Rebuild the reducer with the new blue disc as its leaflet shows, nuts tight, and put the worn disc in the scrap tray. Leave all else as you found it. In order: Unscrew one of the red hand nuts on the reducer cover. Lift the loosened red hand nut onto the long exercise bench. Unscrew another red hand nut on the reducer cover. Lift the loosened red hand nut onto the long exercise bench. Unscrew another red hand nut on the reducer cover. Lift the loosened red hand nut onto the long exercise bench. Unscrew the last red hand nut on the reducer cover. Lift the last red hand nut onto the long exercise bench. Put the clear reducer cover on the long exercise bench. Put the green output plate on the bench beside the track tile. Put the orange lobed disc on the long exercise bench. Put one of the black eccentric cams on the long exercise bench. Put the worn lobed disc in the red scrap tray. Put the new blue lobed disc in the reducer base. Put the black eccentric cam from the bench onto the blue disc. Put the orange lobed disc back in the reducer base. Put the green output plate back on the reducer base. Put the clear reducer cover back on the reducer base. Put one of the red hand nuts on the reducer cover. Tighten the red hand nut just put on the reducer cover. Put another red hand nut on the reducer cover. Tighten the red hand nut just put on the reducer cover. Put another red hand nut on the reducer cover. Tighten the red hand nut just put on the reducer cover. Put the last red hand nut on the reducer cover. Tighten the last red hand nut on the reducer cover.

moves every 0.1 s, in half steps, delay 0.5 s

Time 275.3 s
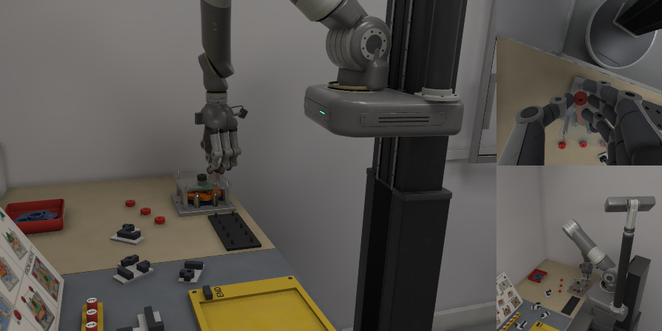C516 R480592573500600500571500429026t500477675i530516676m500527679r470517676e495442519

R500500497498388501500
R502500499498388501500
R503500500500388500500
R502498499500388500500
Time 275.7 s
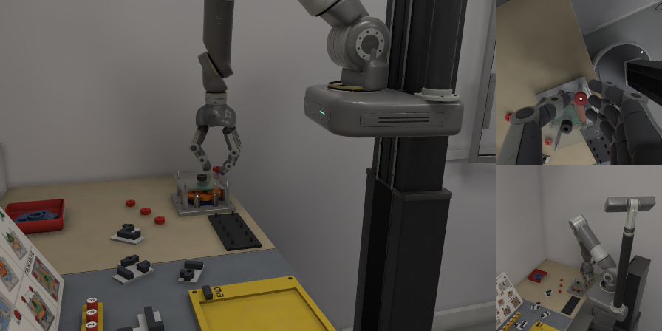C516 R480592573500600500600500508032t500472675i530525678m500527678r470525677e499436530

R502498499500388500500m500499500
R501500502500388500500
R501500502499388498500
R501500502499388498500
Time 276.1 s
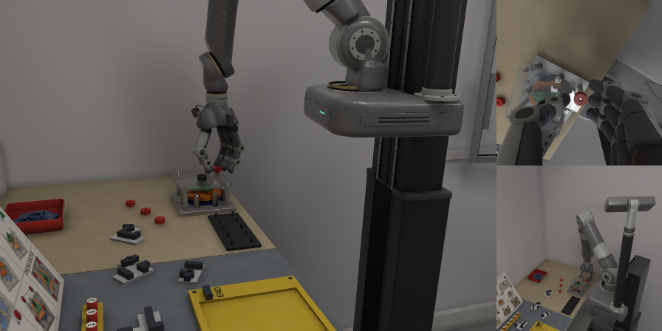C516 R481592573500600500566500575032t500472675i530525678m500527678r470526678e502433539

R503500500500388500500
R501500502498388501500
R500500503498388501500
R500500503500388500500
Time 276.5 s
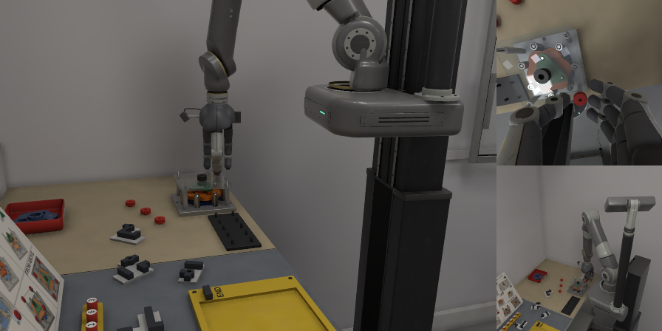C516 R481592573500600500485500599031t500472675i530525678m500526678r470526678e506431547

R501500502500388500500
R500498500500388500500
R501500502500388500500
R500500503500388500500
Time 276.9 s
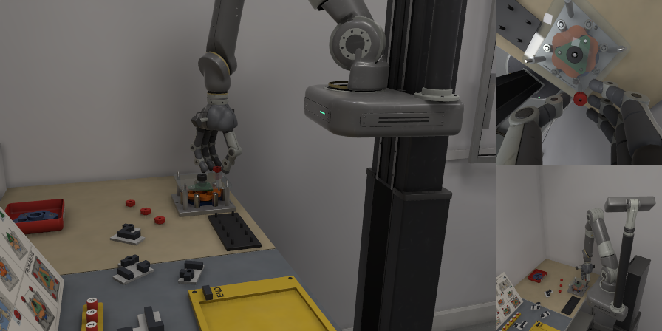C516 R481592573500600500410500543031t500472675i530525678m500526678r470526678e511430558

R498500501500388500500
R498500501500388500500
R498500501500388500500
R497500500500388500500
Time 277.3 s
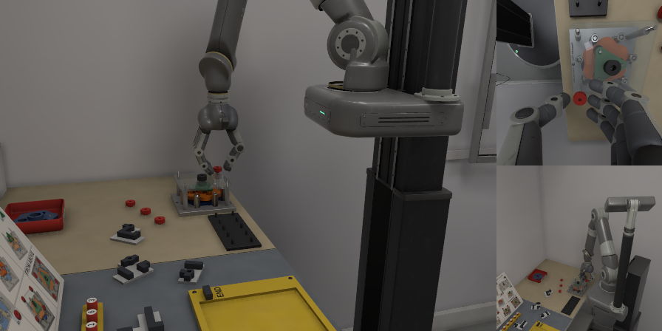C516 R481592573500600500409500458031t500472675i530525678m500526678r470526678e514430564

R497500500500388500500
R499500498500388500500
R499500498500390500500
R499500498500388500500
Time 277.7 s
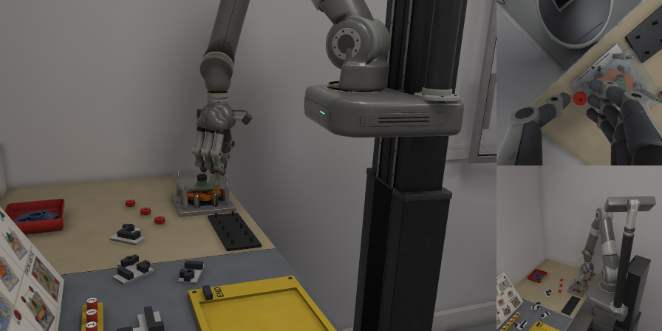C516 R481592574500600500463500407031t500472675i530525678m500526678r470526678e517431570

R499500498500392500500
R500500500500416500500
R502500499500446500500
R502500499500474500500
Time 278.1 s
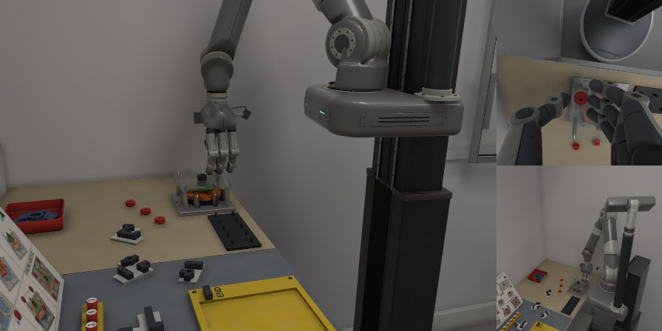C516 R481592574500600500547500412031t500472675i530525678m500526678r470526678e520432578

R499500498
hold
hold
Rt500503500i500496500m500496500r500496500
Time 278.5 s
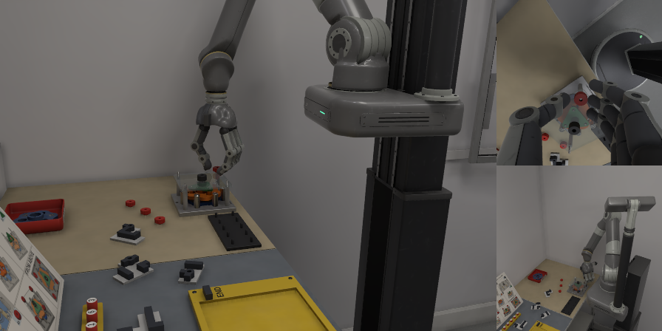C516 R480592574500600500597500474031t500472675i530525678m500526678r470526678e524435585

R500500500500504500500t500511500i500488500m500488500r500488500
R500500500500508500500m500488500r500488500
R500500500500512500500t500510501i500495500m500501500r500494500
R498500501498528501500t500499500m500496499
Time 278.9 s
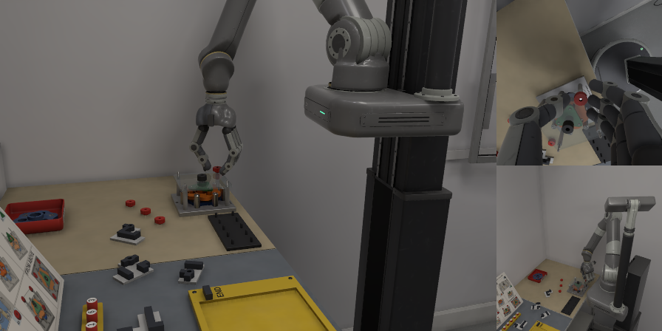C516 R480592573500600500598500481031t500472675i530525678m500526678r470526678e524435585

R498502501498550501500t500503498i500500499m500493497r500499499
R501502502500578500500t500506496i500497498m500489496r500497498
R500500500502600499500t500510496i500495498m500489497r500496498
R500500500502608499500
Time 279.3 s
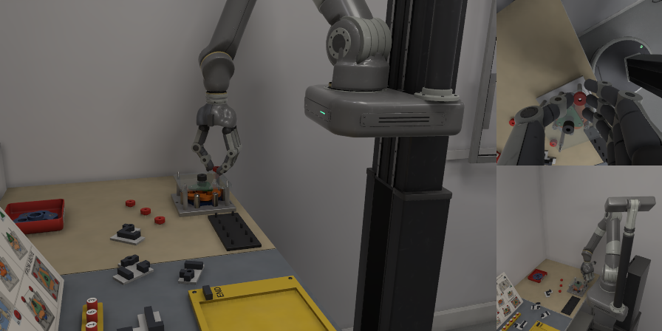C516 R481592573500600500597500476020t500479676i530515678m500522680r470515678e524435585

R500500500500610500500m500489497r500497499
R500500500500612500500i500498500
R500500500500610500500
R502498499500610500500t500509497m500488497
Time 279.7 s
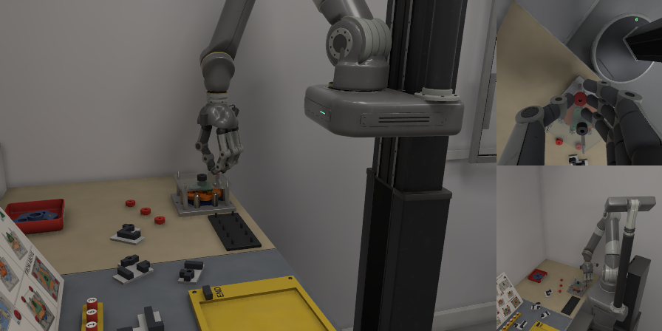C516 R481592574500600500569500428019t500480675i530514676m500522679r470513677e521433580

R502498499500610500500
R499500498500610500500
R499500498502612499500
R499500498502612499500
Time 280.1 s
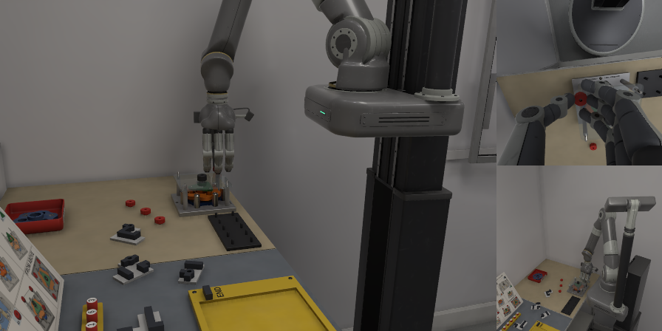C516 R481592574500600500502500400019t500480675i530511676m500523679r470511676e519432575

R499500498500610500500
R500500500500610500500
R500500500500610500500
R499500498500610500500
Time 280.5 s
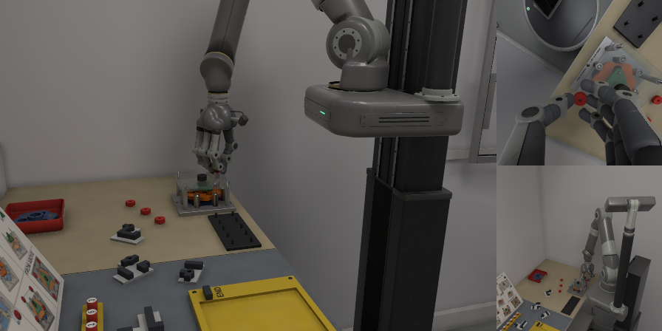C516 R481592573500600500419500441019t500480675i530510676m500522679r470511676e514430566

R499500498502610499500
R497500500502610499500
R497500500500610500500
R498500501500610500500
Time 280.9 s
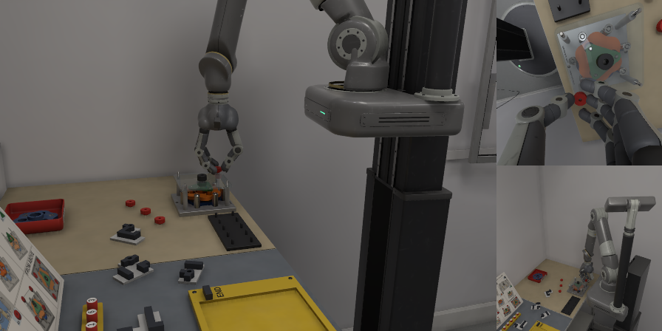C516 R481592573500600499401500512019t500480676i530510676m500522679r470511676e512430561

R498500501500610500500
R497500500500610500500
R500500500500610500500
R500500500500610500500
